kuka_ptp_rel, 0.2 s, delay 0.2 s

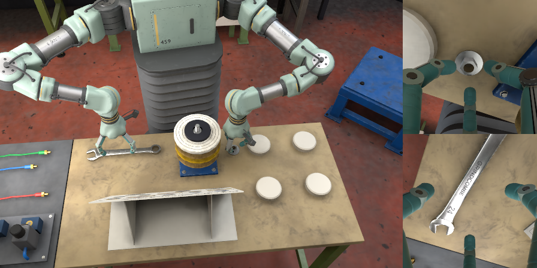R joints 96 58 -127 139 -139 80 -111, 318 -271 869, 4 -1 -100, 99 -11 4, 100, tips 0 -58 147, 50 29 146, -50 29 146. L joints 76 38 -101 122 -138 95 18, 384 151 846, -1 0 -100, 77 -64 -1, 42, tips 0 29 146, 25 -15 147, -25 -14 146. Torso joints 398. Base. Camera 1102 -131 1936, -58 13 -80, 21 98 0

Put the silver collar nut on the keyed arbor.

R: GRIP(100.9)
L: PTP_REL {A1 -0.09, A2 -0.15, A3 0.01, A4 -0.15, A5 -0.05, A6 -0.03, A7 0.04}
L: GRIP(42.0)
